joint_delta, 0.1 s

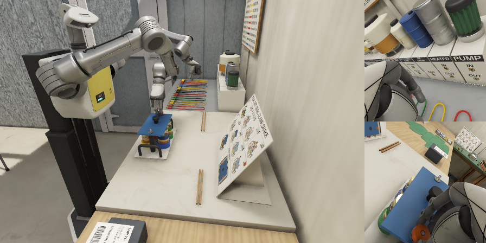R joints 121 4 -109 89 -55 88 1, 385 96 141, -1 -1 -100, -3 -100 1, 19, tips 16 33 134, 26 69 135, 6 67 134, -11 45 61. L joints 106 96 -108 110 -111 72 -94, 548 485 218, 0 0 -100, -67 -74 1, 19, tips 16 -26 123, 17 -76 123, 7 -47 80, -11 -43 71. Torso joints 702. Base. Camera 650 -870 583, -13 88 -46, 99 13 -2

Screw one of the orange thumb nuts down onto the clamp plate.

R456528475456625493659485t504539481i495478492m500485493r500502499 L500500500500500500501501t500500500i500500500m500500500r500500499 B500500500
